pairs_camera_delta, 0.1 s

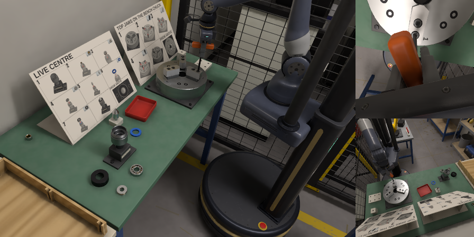R 107 -292 1291, -10 74 67, 1 -67 74, 20. Base. Camera 863, 11 -73 -67

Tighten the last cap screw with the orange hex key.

position x=+0 y=+0 z=+1 rotation rx=+3.2 ry=-20.8 rz=-19.2 grip=-19 | base forward=+0 left=+0 turn_left=+0.0
